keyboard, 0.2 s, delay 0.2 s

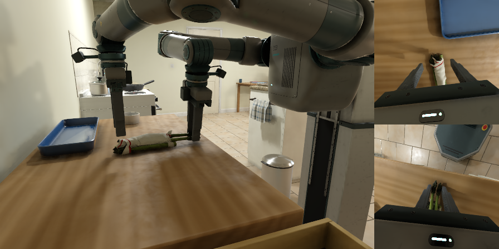R 17 207 697, -6 98 20, 32 21 -92, 35. L -198 159 615, 0 100 0, -36 0 93, 90. Base. Camera 235, 0 24 97, 100 2 0

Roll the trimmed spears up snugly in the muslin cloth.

R> d6 r1 w2 x2
